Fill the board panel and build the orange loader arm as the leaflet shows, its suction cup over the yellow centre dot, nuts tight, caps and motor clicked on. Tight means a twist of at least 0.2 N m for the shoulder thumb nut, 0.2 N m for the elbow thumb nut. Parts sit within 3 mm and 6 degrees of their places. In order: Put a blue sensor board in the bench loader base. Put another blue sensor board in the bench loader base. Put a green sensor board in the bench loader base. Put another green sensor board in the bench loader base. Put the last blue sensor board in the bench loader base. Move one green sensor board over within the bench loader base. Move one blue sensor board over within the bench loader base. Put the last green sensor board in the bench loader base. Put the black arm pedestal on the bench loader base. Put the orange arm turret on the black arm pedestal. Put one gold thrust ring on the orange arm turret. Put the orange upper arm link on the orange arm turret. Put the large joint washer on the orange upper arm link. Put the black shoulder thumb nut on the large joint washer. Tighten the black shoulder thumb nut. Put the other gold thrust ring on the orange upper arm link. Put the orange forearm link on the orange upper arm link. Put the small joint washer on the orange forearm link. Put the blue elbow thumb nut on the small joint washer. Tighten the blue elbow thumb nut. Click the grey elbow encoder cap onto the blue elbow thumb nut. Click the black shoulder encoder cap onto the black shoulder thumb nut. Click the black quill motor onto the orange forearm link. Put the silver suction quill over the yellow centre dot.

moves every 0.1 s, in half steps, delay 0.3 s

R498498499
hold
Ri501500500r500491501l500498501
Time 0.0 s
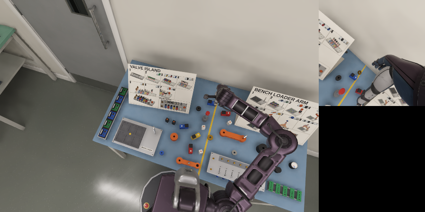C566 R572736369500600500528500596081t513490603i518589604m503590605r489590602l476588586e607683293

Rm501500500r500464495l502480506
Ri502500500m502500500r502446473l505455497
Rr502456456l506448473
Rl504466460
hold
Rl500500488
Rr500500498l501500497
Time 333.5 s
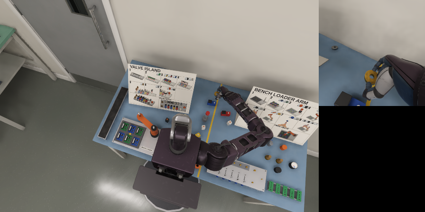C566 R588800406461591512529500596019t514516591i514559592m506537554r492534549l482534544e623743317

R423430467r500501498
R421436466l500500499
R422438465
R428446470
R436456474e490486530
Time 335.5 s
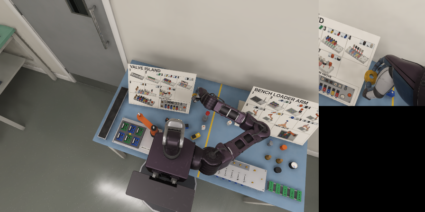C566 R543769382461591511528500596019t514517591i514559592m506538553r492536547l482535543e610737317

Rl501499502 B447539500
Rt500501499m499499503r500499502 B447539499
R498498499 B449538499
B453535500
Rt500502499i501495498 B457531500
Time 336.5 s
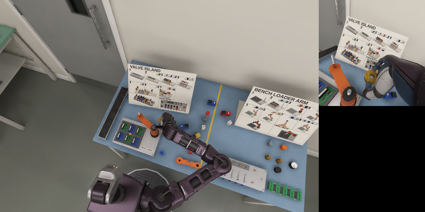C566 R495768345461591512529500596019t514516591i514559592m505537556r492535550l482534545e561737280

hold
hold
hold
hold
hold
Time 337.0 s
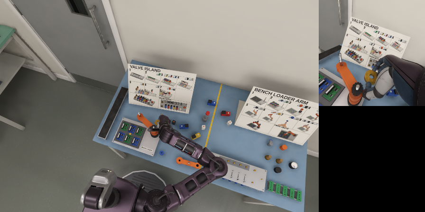C566 R493769344461591512529500596020t514516591i514559591m505537557r492535550l482534546e559737278

hold
R480496510
R459492523e477490542
R436490538e462470568
R422490547e451454580
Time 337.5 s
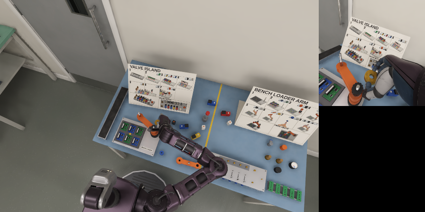C566 R492768344461591512529500596020t514516591i514559591m505537557r492535550l482534546e558737279

R417488550e441454581
R419490550i500496499e435458574
R427498543t499502500i500495499l500500499e439468560
R440504535t500503499m500500499e447484545
R461508522i501494498m500500498r500501499l500501498
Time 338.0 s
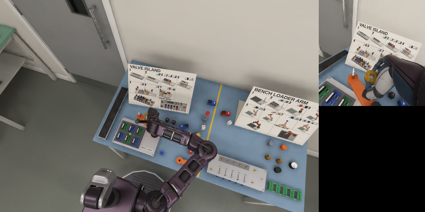C566 R473766356461591511529500596020t514516591i514559591m505537557r492535550l482534546e545728298

R478512511t500504499i501493498r500501498
R489508503t499503499i501494498m500500498
Rt499501499i501496498
Rm500500501r500500501l501500501
Rl501499501
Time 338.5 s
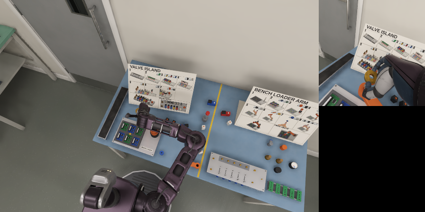C566 R464768362461591511529500596019t515516591i514559592m505537555r492536549l482535544e537727305

Rm500500502r500499502l500499502
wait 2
R498502499
R498506499
R498508499
R498510499
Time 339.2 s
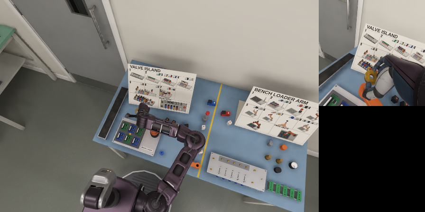C566 R464768362461591512529500596020t514516591i514559591m505537556r492535550l482534546e536727305

R498512499
R498512499
R498510499
R498508499
hold
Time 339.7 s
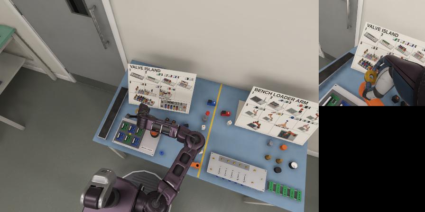C566 R464771362461591512529500596020t514516591i514559591m505537556r492535550l482534546e536729305

hold
hold
R498514499
R498532499
R498542499500498500500
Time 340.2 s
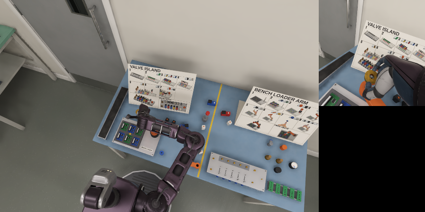C566 R464772362461591512529500596020t514516591i514559591m505537556r492535550l482534546e536730305

R498542499
R498540499
R498540499e497520497
R498534499e497516497
R498526499e497516497
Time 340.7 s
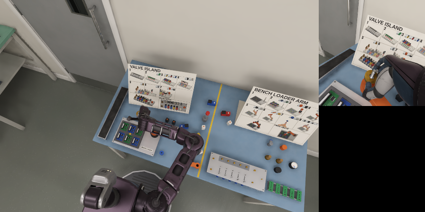C566 R464780362461591511528500596020t514516591i514559591m505537556r492535550l482534546e536735304

R498514499e499508498
hold
hold
Rt500501500i500497500m500500501
Rt500501500i500499500m500500501
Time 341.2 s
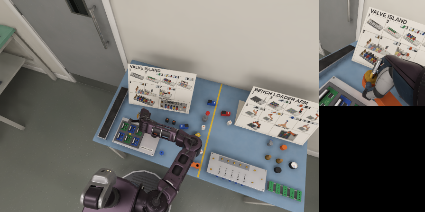C566 R464788362461591511528500596020t514516590i514559591m505537556r492535550l482534546e535739303

Rt500499500i500501500m500500499
R498502499t499496500i500503500m500500499
Rt498495500i499505500
Rt498492502i499510500m500499503r500500502l500500501
Rt498492502i499508500m500499504r500499503
Rt500498500i500504500m500500505l500500502
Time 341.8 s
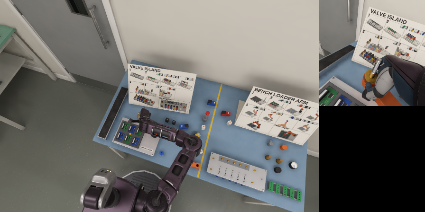C566 R464788362461591511528500596022t514514590i514561591m505537556r492535550l482534546e535739303

R499496498t500501499r500499502
R505482496m500500502r500500502
R511466495i499500500l501499502
R519450492m500500501
R522442491r500500501
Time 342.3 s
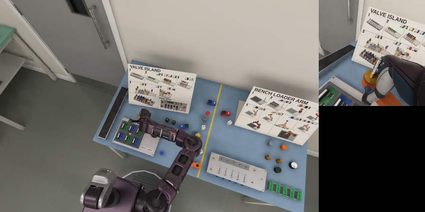C566 R465787362461591511528500596031t513509591i513569592m505537561r492533554l481534548e535739303

R520442492
R517452493e520464492
R513466496
R507478496
R501488498
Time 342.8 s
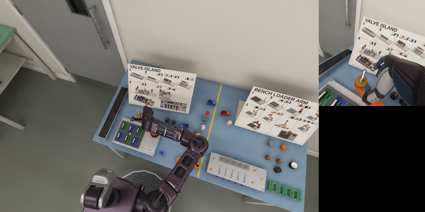C566 R470774360461591512528500596031t513509591i513569592m505537562r492534556l482533550e541731301

hold
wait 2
Rt500500501i500501502m500500501
Rt501497506i501505508m500500510
Rt502490511i502512512m499512529
Rt502484511i504516510m499537540
